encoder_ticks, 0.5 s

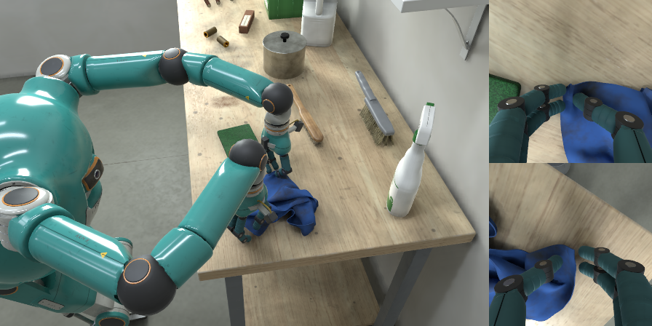R joints 109 70 -68 99 -82 95 22, 528 -218 922, 0 0 -100, -84 -54 0, 19, tips 0 -18 145, 12 18 147, -12 18 147. L joints 126 20 -82 41 -79 92 -17, 622 -37 914, 0 0 -100, 44 -90 0, 8, tips 0 11 142, 12 -13 144, -12 -14 144. Torso joints 381. Camera 456 -804 1743, 8 70 -71, 99 -14 -3
3292,2850,1277,3177,1117,3131,2296,19,0,-18,145,12,18,147,-12,18,147,3480,2276,1115,2511,1150,3093,1859,8,0,11,142,12,-13,144,-12,-14,144,381

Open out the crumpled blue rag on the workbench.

3293,2847,1277,3174,1117,3132,2296,4,0,-11,145,12,9,147,-12,9,147,3484,2247,1114,2465,1150,3096,1843,0,0,4,140,12,-6,143,-12,-6,143,381
